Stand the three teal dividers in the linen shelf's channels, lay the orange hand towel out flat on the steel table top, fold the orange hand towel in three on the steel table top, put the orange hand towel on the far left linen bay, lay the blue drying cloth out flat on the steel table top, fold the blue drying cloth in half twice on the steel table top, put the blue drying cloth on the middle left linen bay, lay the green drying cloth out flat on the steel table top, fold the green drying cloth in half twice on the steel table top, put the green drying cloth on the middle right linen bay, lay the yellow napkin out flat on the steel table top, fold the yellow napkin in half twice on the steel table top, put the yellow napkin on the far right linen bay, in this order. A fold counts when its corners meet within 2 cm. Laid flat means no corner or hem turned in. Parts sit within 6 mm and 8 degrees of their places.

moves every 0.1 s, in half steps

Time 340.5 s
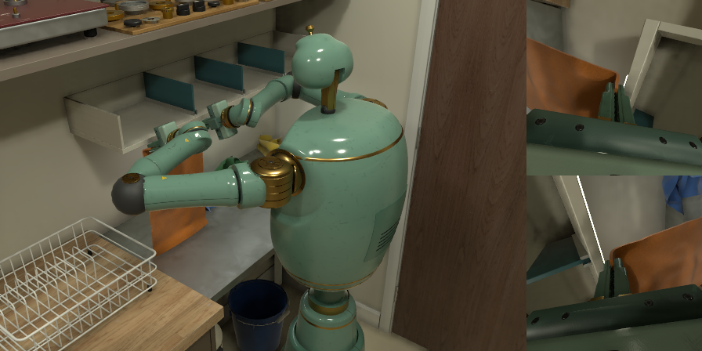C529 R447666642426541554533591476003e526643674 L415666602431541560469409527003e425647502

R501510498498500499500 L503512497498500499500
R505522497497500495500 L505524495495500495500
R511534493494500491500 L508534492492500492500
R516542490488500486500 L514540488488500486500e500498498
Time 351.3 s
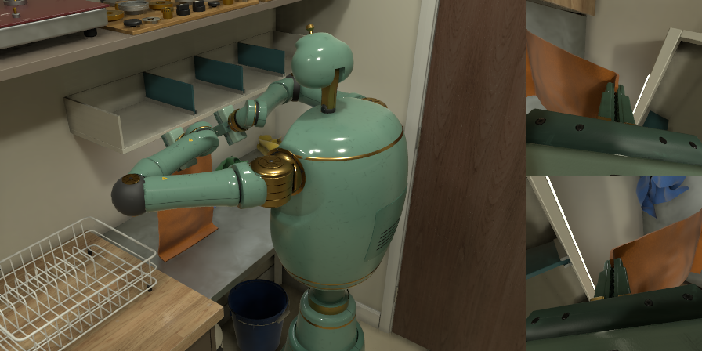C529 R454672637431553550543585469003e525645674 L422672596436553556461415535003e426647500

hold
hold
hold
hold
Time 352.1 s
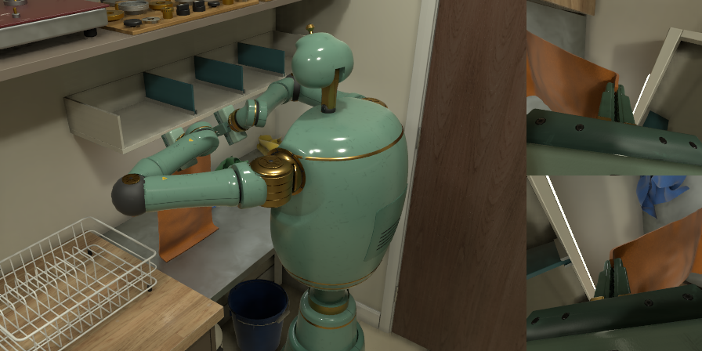C529 R454672637431553550543585469003e525645674 L422672596436553556461415535003e426647500

hold
hold
hold
hold
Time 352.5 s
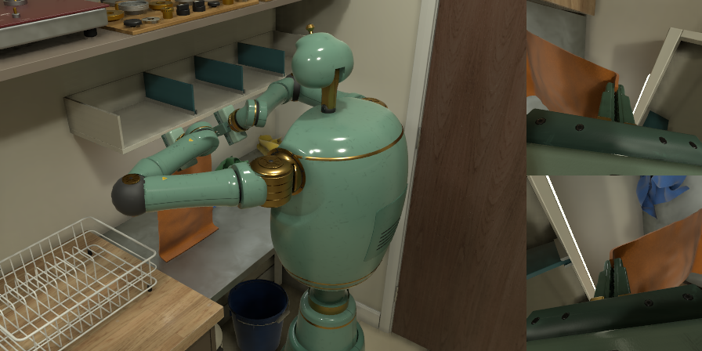C529 R454672637431553550543585469003e525645674 L422672596436553556461415535003e426647500

hold
hold
R499492502 L499492502
R495486505 L495486505
R491478506502500501500 L490478509502500501500
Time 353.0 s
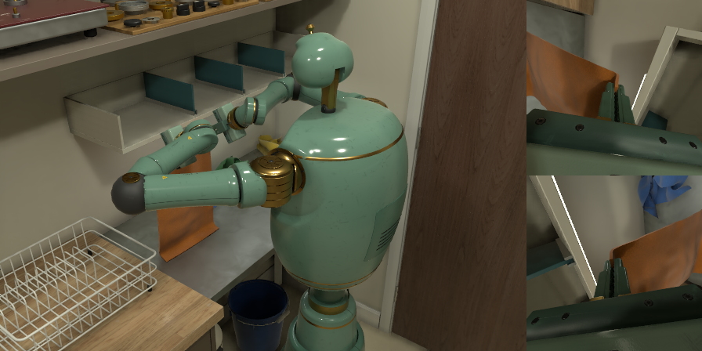C529 R453670637431553550543585469003e525645674 L422670597436552556461415535003e426646501

R488472509503500503500 L486470512
R485466512 L485466512502500501500
R483464515500500502500 L485466514500500502500
R485468512500500500500 L485468514500500500500
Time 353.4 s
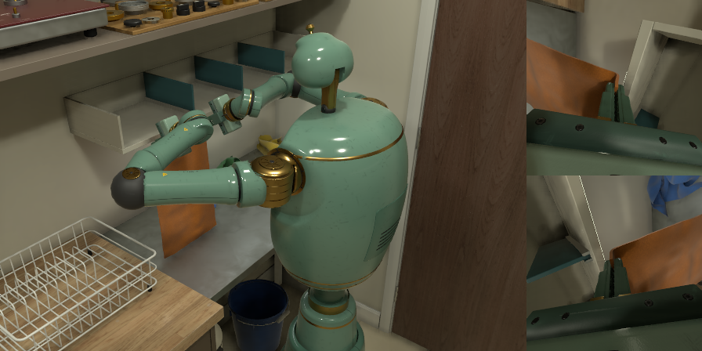C529 R450663640430551551541586470003e525642674 L418663600435551557462414534003e426644502

R485472512498500499500 L485472514500500498500e498478509
R488478509 L488480511498500499500
R492484508500500498500 L492484508498500499500
R497492505500500498500 L495490503
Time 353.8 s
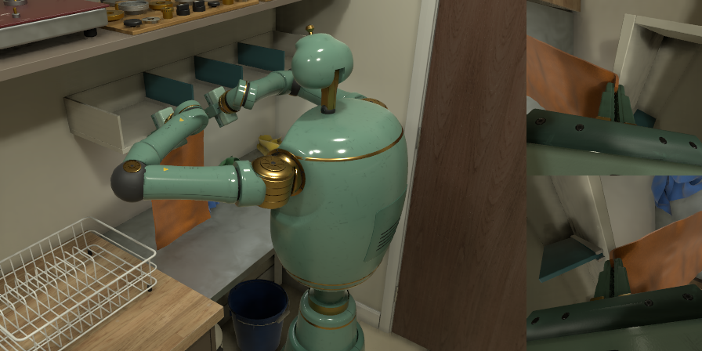C529 R447659642431553550543585469003e525640674 L415659602436553556460415535003e426640504

hold
hold
hold
hold
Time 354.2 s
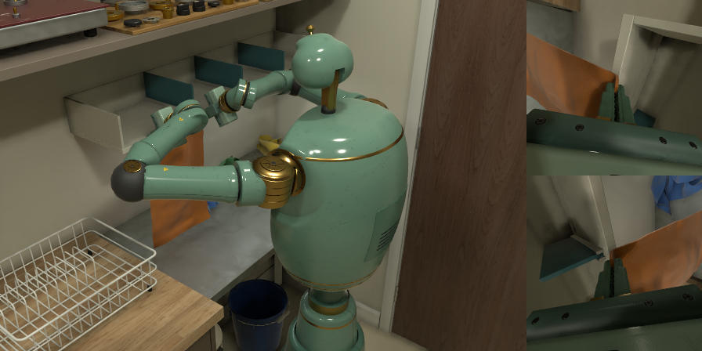C529 R447659642431553550543585469003e526640674 L415659602436553556460415535003e426640504

hold
hold
hold
hold
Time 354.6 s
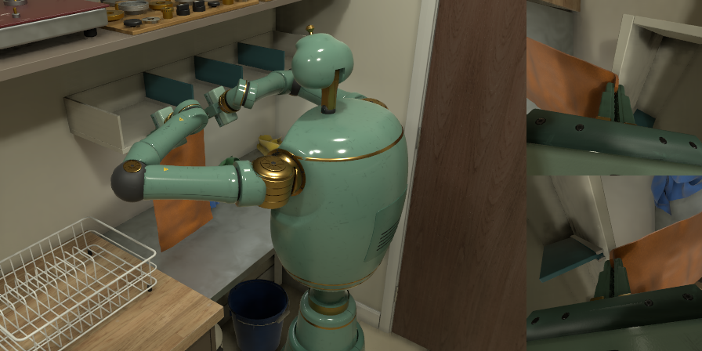C529 R447659642431553550543585469003e526640674 L415659602436553556460415535003e426640504

hold
hold
hold
hold
